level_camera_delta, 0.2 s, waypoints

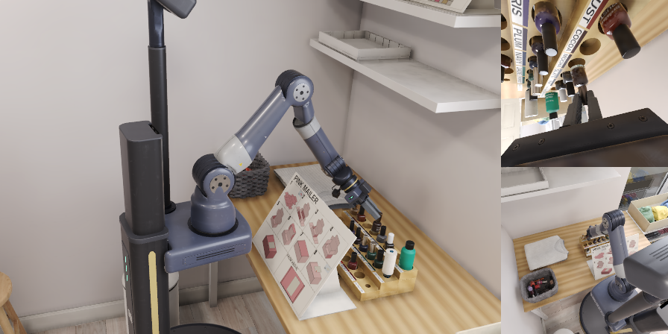R 471 872 1470, 69 63 -35, 45 0 89, 13. Base. Camera 1034, 2 44 90, 100 -4 0

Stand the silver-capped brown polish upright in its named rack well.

R499502500499500497495 B500500500
